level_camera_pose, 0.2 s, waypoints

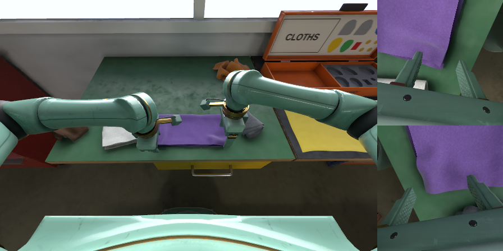R 132 437 243, 0 100 -7, -1 7 100, 84. L -116 444 217, 0 99 14, 0 14 -99, 56. Base. Head 0 57. Camera 1279, 0 84 54, 100 0 0
R533609311500600493499507600084 L471611304500599514500514401056 B500500500 E500500

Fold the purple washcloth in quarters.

R533603312500600494513506599077 L468601305499599515500515401060 E501500
